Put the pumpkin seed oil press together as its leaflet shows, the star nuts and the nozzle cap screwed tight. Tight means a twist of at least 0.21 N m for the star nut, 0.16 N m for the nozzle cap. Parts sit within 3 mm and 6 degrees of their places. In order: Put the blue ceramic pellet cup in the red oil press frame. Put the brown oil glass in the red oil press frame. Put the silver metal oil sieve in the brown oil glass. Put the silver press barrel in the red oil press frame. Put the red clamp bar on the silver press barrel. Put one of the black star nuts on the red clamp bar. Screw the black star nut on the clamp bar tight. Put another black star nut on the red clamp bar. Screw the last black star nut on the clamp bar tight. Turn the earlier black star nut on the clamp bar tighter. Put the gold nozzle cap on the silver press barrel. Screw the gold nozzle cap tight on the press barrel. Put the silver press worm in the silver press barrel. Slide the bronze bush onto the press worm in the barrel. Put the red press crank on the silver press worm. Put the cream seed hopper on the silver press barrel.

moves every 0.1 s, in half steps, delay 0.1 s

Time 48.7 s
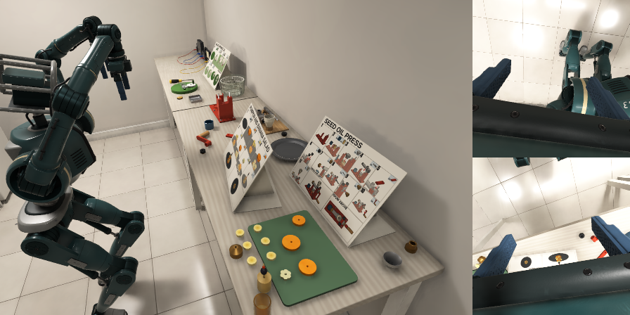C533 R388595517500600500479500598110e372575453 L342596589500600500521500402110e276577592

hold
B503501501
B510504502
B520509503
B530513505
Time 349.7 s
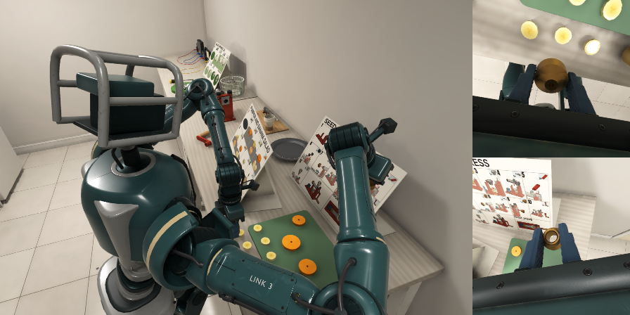C533 R577608390551574544565500424022e533592297 L489668408499600499533499406044e469582472

L484440559494486509500
L479448568494484512500
L476454578492480513500e427496567
L477460580492478513500
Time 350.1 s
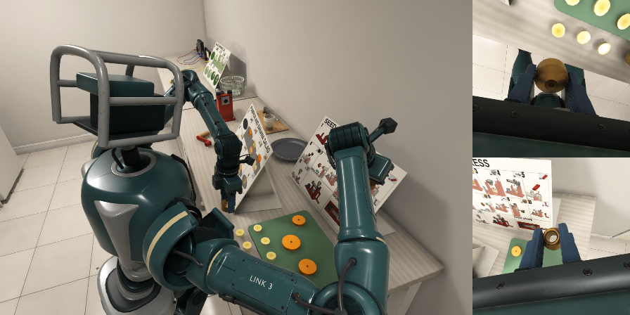C533 R577608390551574544565500424022e533592297 L485655422492600494543498410044e456578486

L477464577494478515500
L479464576494480515500
L479462578492478513500
L479464576492478513500e431506531
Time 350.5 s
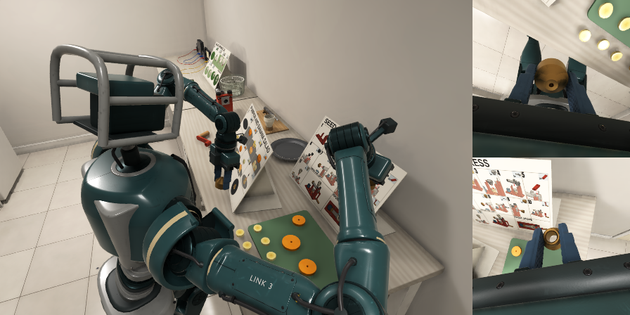C533 R577608390551574544565500424022e533592297 L481648437484598487556498417044e439580499

L484470562494482512500
L489476543497488510500
L496486521499494506500
L499496506
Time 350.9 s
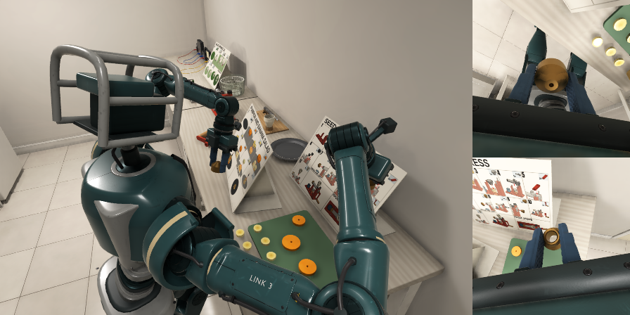C533 R577608390551574544565500424022e533592297 L477641451478595479568499426044e427581504

hold
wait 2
B500502500
B501504500
B501505499
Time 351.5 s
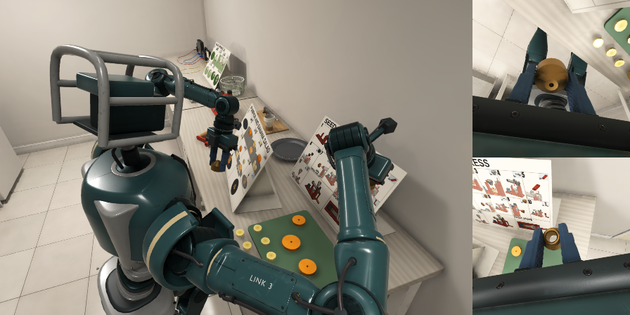C533 R577608390551574544565500424022e533592297 L477641451478595479568500426044e426581505

B501507499
B502509499
B502511499
B502513499
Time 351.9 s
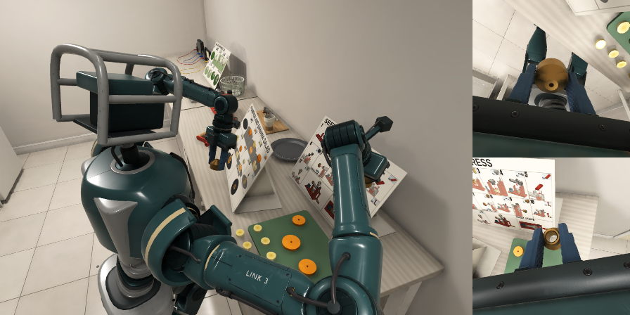C533 R576608392551574544565500424022e531592300 L476641454478595479567500426044e425581507

B503514499
B503516499
B503518499
B504519499
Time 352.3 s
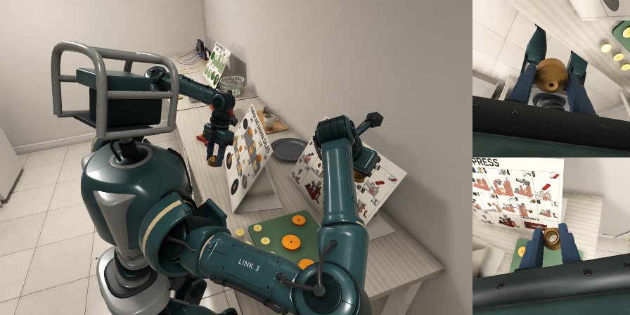C533 R573608398551574543565500424022e528592305 L473641460478595479567500426044e423581513

B504520498
B504522498
B504524498
B505525498
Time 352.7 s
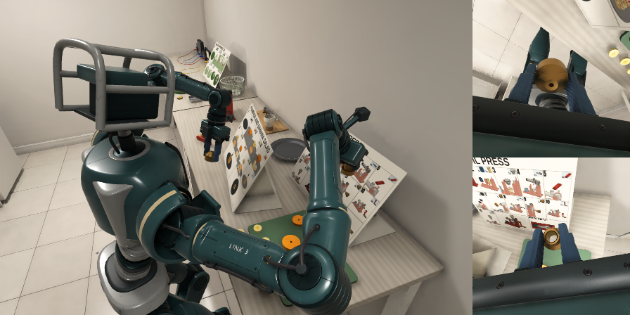C533 R569608405551574543564500423022e524592313 L470641468478595479567500426044e420581522

B505526498
B505528498
B505529497
B506531497
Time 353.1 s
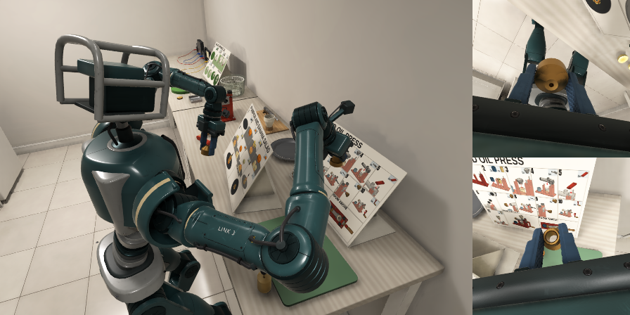C533 R564608415552574543564500423022e518592323 L465641479478595480566500425044e415581533

B506532498
B506533498
B506534497
B507534497
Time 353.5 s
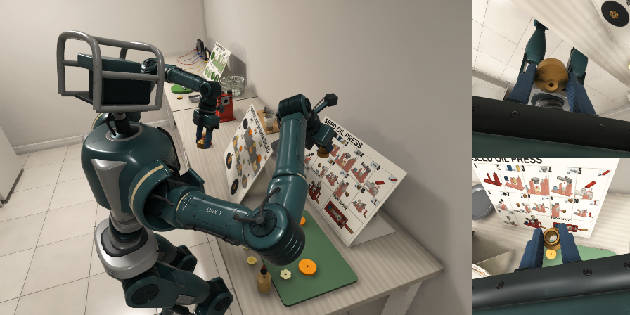C533 R558608427552574542563500422022e512592336 L460641492477595480566499425044e410581546

B507535497
B507536497
B507537497
B507537497
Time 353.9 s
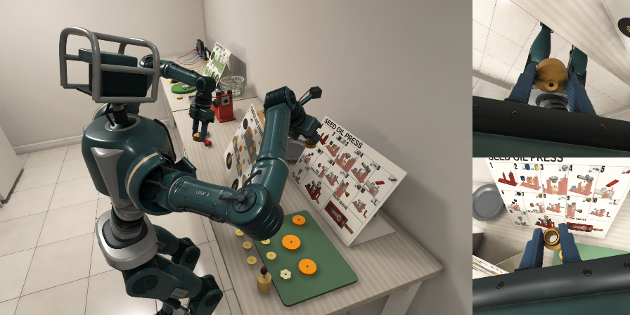C533 R553608439552574542562500422022e504592349 L455641504477595480565500424044e405581561

B507538497
B507539497
B507540497
B507540496
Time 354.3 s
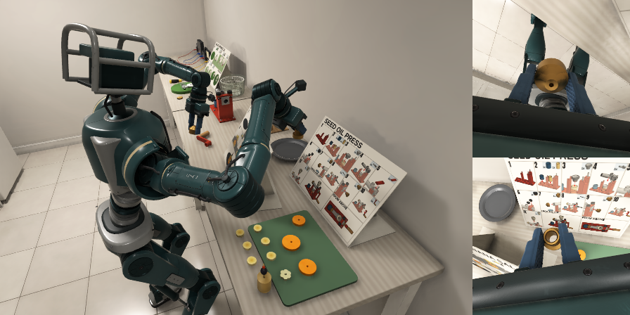C533 R545608455553574541562500421022e496592364 L448641521477595480564500423044e399581576

B507540496
B508539497
B508539497
B507540497
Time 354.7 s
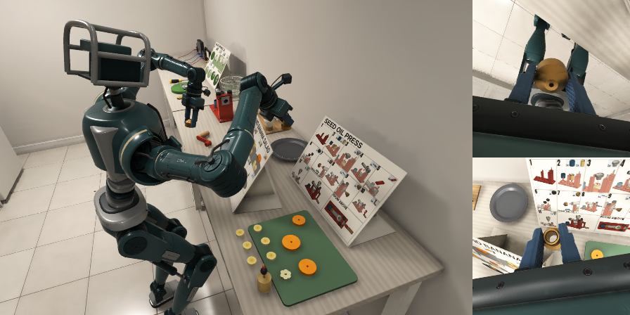C533 R538608468553574541561500421022e488592380 L442641535477595480564499423044e393581593

B507540497
B507539497
B508539497
B508539497
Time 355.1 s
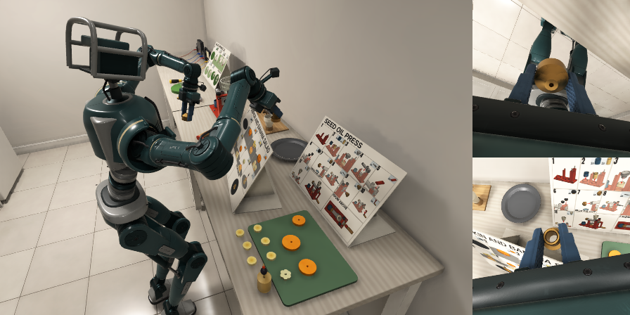C533 R531608486554574540560500420022e481592396 L435641554477595481563499422044e388581610

B507539496
B507538496
B507537497
B507537498
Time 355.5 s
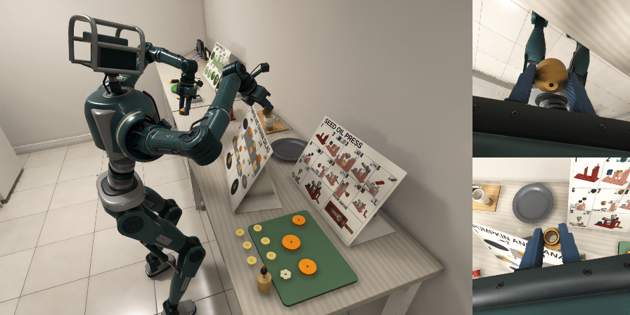C533 R524608500554574540559500419022e473592411 L429641569477595481562499421044e383581626

B507536497
B507535497
B506534497
B506533497
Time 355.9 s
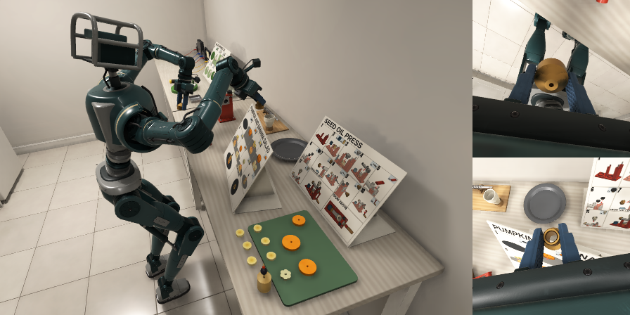C533 R518608514554574539558500419022e467592426 L424641584476595481561499421044e378581641

B506532497
B506532498
B505530498
B505529498
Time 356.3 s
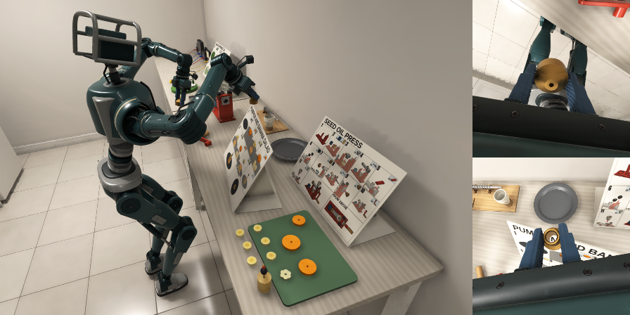C533 R513608527555574539558500418022e460592439 L419641598476595481561499420044e374581655

B505527498
B505526498
B505525498
B504523498
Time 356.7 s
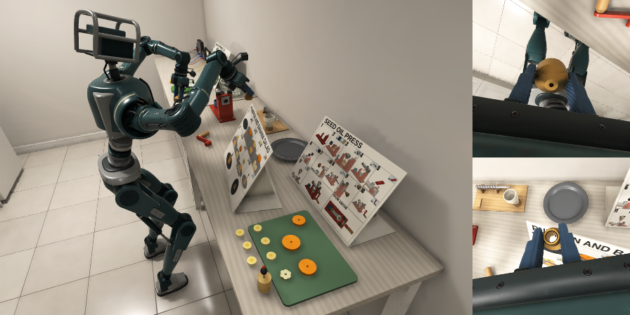C533 R509608538555574538557500418022e455592450 L415641609476595481560499420044e370581667

B504521498
B504520498
B504519498
B503517499
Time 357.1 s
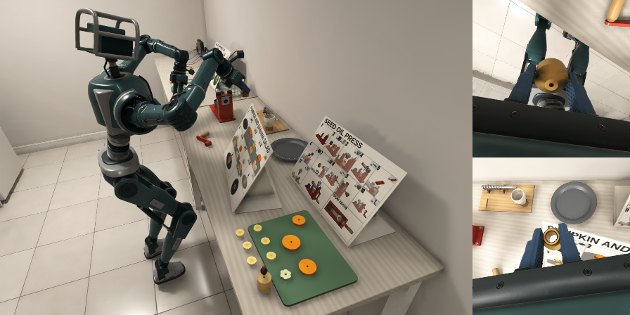C533 R505608546555574538557500418022e452592459 L412641618476595482560499420044e367581676

B502515499
B502513499
B502511499
B502510499
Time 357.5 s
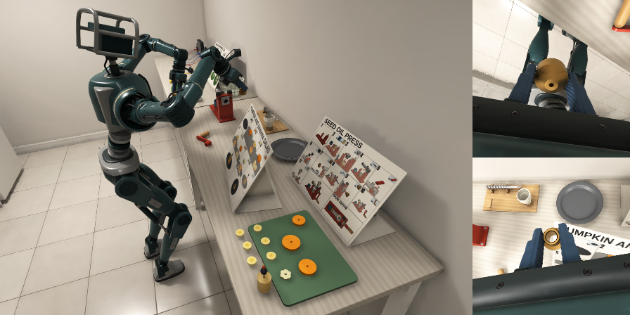C533 R503608552555574538556500417022e449592465 L410641625476595482559499419044e365581683

B502508499
B502506499
B501505500
hold
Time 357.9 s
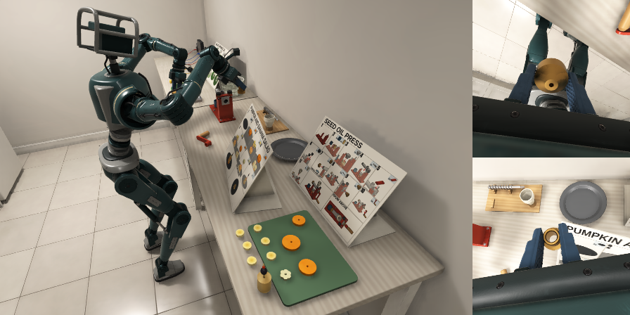C533 R502608555555574538556500417022e447592468 L409641628476595482559499419044e365581686

B501502500
B506505500
B514512500
B524519500
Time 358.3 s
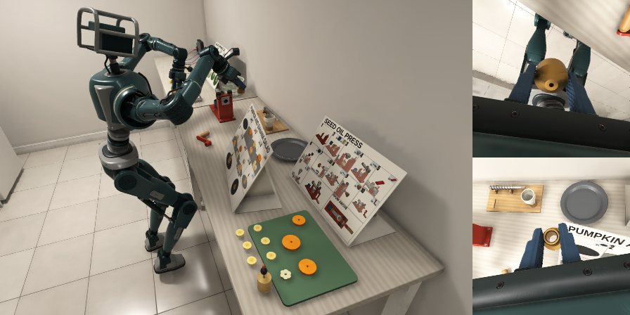C533 R502608557556574538556500417022e447592470 L409640629476595482559500419044e365581688

B531525501
B536529501
B538532501
B538531500
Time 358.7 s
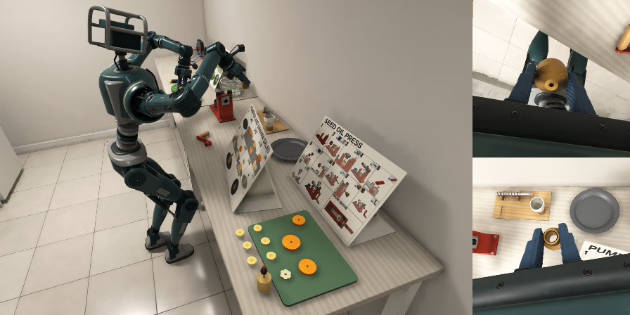C533 R508608573555574538556500417022e454592486 L415641645476595482559500419044e370581704

B534528500
B528522501
B520516501
B511509500
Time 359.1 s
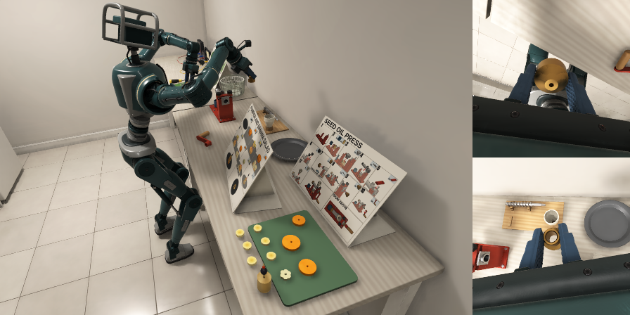C533 R515608592555574538556500417022e461592504 L422641664476595481559499420044e377581722

hold
hold
hold
hold
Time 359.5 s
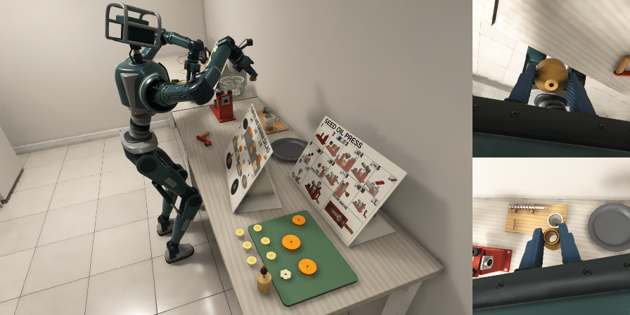C533 R516608596555574538556500417022e462592508 L423641668476595481559499420044e379581726

hold
hold
hold
L502500503496494505500
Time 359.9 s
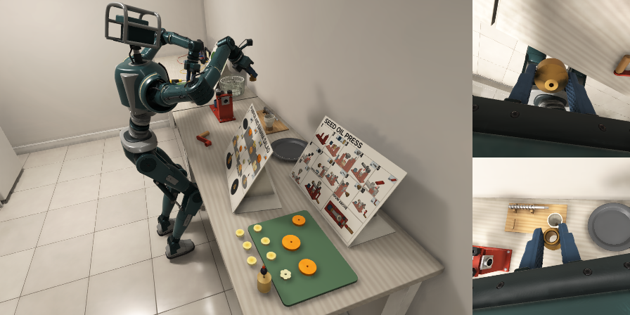C533 R516608595555574538556500417022e462592508 L423641667476595482559499420044e379581725

L506502508492488509500
L510502513487484512500
L512502516485478516500
L513502518484476519500
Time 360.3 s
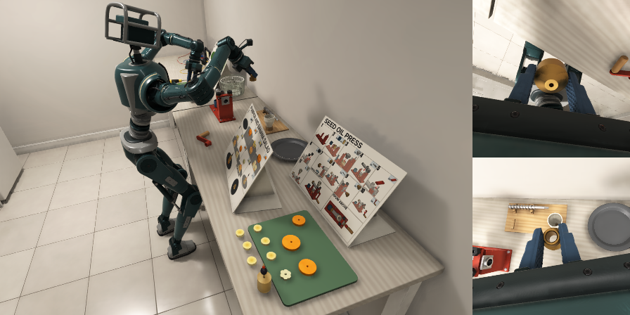C533 R516608595555574538556500417022e462592508 L424641668473593476564499423044e378584727

L513502518483476518500
L514504519485476516500
L513504520486476518500
L513502518484476519500
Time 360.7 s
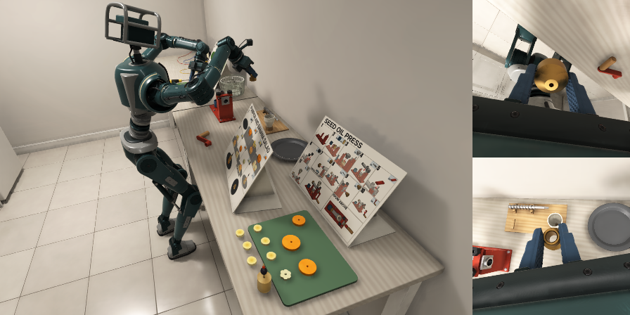C533 R516608595555574538556500417022e462592508 L428642673466584457579500438044e378589729

L513502518483476518500
L513502518483476518500
L515502516483476518500e501516504
L518502517483476518500
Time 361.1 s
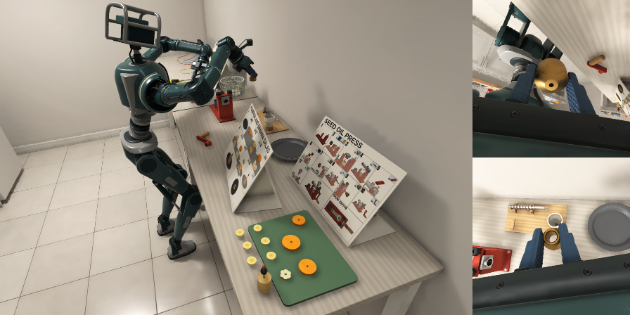C533 R516608595555574538556500417022e462592508 L431643677465572440589505454044e378594731

L519502518483476518500
L519502518483476518500
L518502517484476519500e498538507
L516504518484476519500
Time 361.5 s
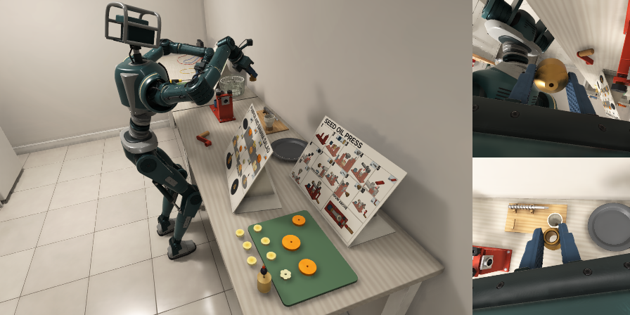C533 R516608595555574538556500417022e462592508 L434643681467560427594512468044e378599731

L516504518483476518500e493544508
L519500518483476518500e493546508
Re500498500 L517500520483476518500
L517502520483476518500
